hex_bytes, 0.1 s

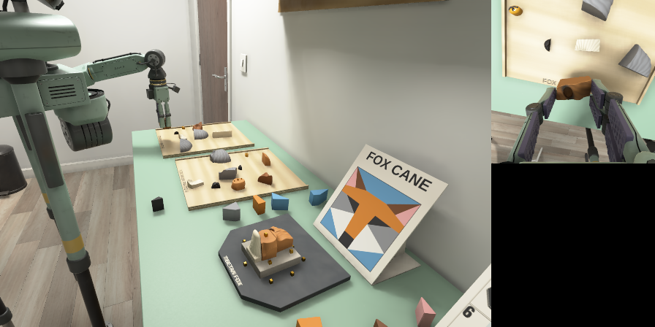R -342 364 1109, 0 100 0, 56 0 -83, 51. Base. Camera 1311, 1 45 89, 100 -2 0

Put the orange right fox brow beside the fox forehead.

800800800800800800A3E7F07DD7E3
